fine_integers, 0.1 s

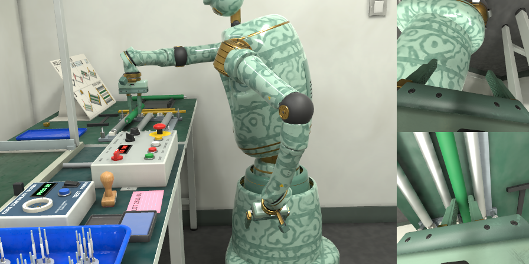R 560 25 826, 0 0 -100, 99 16 0, 24. L 28 258 485, 23 -59 -78, 93 37 -1, 110. Base. Camera -80 1602 1165, 23 -94 -25, -97 -22 -4
55981,2472,82574,20310,23925,44,2440,2799,25820,48486,14176,20982,-5148,11000,0,0,0

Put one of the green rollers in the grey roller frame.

55483,5419,82314,20299,23928,76,1536,2784,25816,48491,14178,20979,-5141,11000,-1,2,3
